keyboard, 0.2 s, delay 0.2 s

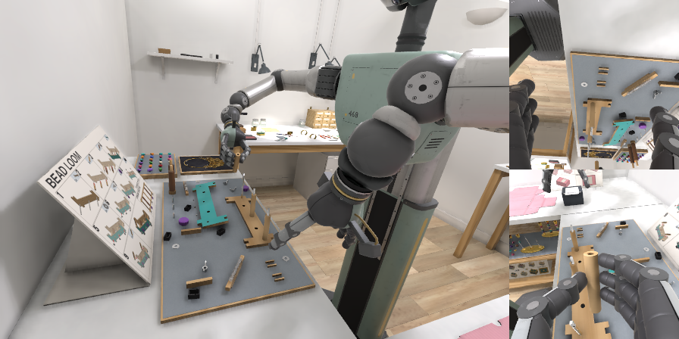R -39 272 772, 18 44 -88, -98 -3 -22, 12, tips 0 -16 146, 23 13 146, 0 13 147, -23 12 147. L 136 287 390, -13 91 39, -95 0 -32, 126, tips 0 76 145, 23 -74 147, 0 -74 147, -23 -74 147. Camera 456, 3 37 93, 100 -9 0

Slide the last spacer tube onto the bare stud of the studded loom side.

R> d3 r2 w7 k5 l2 x12
